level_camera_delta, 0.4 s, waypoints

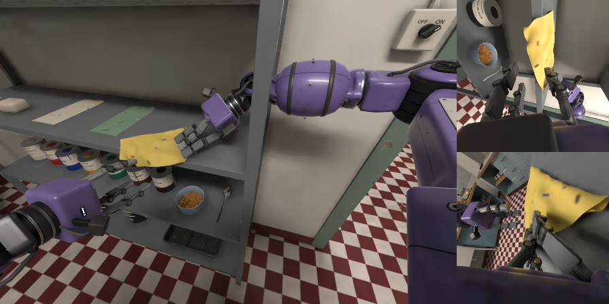R -126 289 390, -80 55 -25, 30 72 62, 0. L -241 310 294, 30 34 89, -5 -93 37, 52. Camera 1231, 0 62 78, 100 0 0

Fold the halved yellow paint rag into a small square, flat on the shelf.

R500501500500500500500 L510502504511501516500
